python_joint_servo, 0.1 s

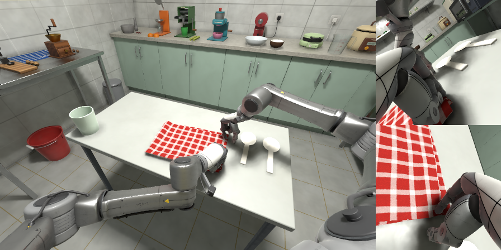R joints 29 75 -27 99 -106 68 -167, 558 -401 22, -20 -4 -98, 96 20 -21, 16, tips 15 27 134, 17 72 135, 7 47 80, -11 43 71. L joints 57 9 -84 102 -2 -43 65, 461 -306 14, 21 -46 -86, -36 78 -51, 0, tips 23 -48 87, 19 -52 135, 7 -47 80, -10 -43 71. Torso joints 584. Head -21 39. Camera 133 -33 533, 72 -28 -63, -36 -93 0
right.servo_j([0.501, 1.314, -0.467, 1.732, -1.855, 1.190, -2.919])
right.gripper.move(0.016)
right.move_thumb(0.015, 0.027, 0.134)
right.move_index(0.017, 0.072, 0.135)
right.move_middle(0.007, 0.047, 0.080)
right.move_ring(-0.011, 0.043, 0.071)
left.servo_j([0.994, 0.164, -1.460, 1.779, -0.030, -0.745, 1.130])
left.gripper.move(0.000)
left.move_thumb(0.023, -0.048, 0.087)
left.move_index(0.019, -0.052, 0.135)
left.move_middle(0.007, -0.047, 0.080)
left.move_ring(-0.010, -0.043, 0.071)
torso.move(0.584)
head.move(-0.372, 0.681)

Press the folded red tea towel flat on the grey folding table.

right.servo_j([0.503, 1.312, -0.470, 1.727, -1.858, 1.192, -2.920])
right.gripper.move(0.022)
right.move_thumb(0.014, 0.026, 0.134)
right.move_index(0.014, 0.083, 0.137)
left.servo_j([0.991, 0.163, -1.463, 1.775, -0.029, -0.744, 1.130])
left.move_thumb(0.022, -0.048, 0.087)
left.move_index(0.019, -0.050, 0.134)
left.move_middle(0.007, -0.047, 0.081)
